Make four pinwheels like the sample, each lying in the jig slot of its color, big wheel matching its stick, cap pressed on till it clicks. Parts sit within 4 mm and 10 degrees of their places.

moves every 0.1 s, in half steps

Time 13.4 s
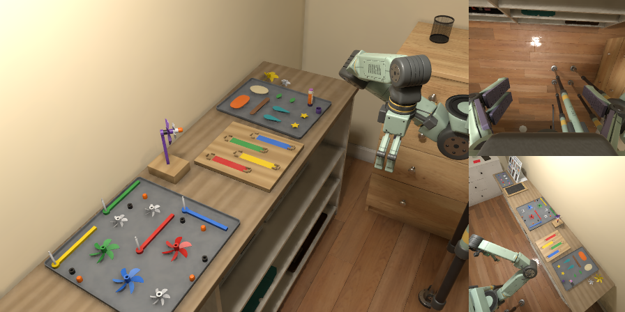C541 R593693465500600500549500587120e588675545

hold
B501501500
B502504500
B505507500
B507511499
B510515499
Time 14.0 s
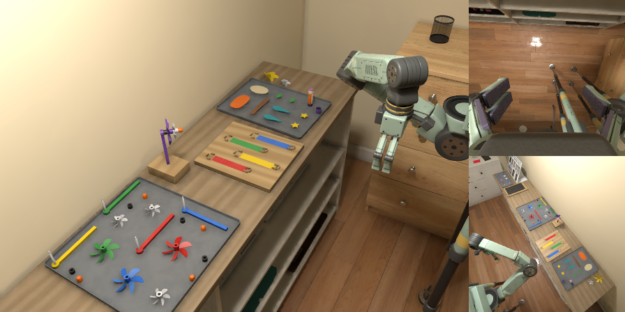C541 R590693464500600500549500587120e585675543

B512518499
B514521499
B516524498
B517527498
B519530498
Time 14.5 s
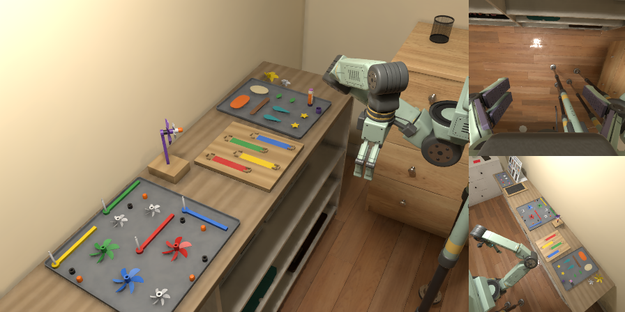C541 R577693458500600500550500587120e572675537

B521532498
B523534498
B524537497
B526540497
B527541497
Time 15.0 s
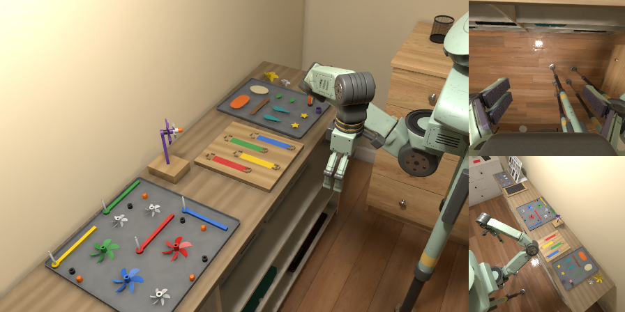C541 R556693449500600500551500586120e552675528

B528541498
B528543497
B528544497
B529544497
B529544497
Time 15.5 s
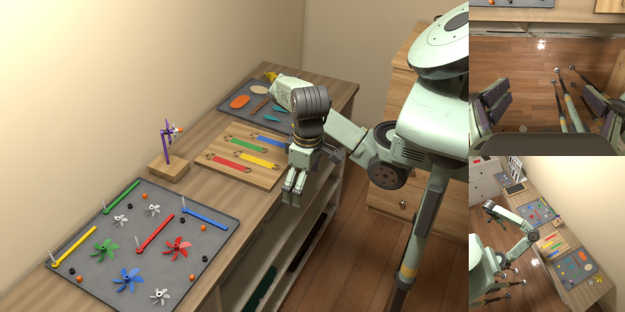C541 R531693438500600500552500586120e528675517

B530545497
B529544497
B528543498
B528543497
B527541497
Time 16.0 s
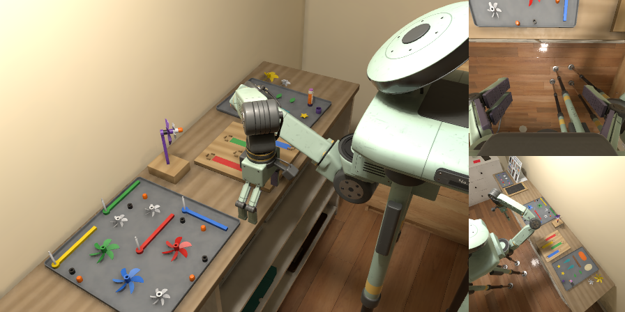C541 R505693427500600500553500585120e502675506

B526540497
B525538498
B523535498
B522533498
B520531498
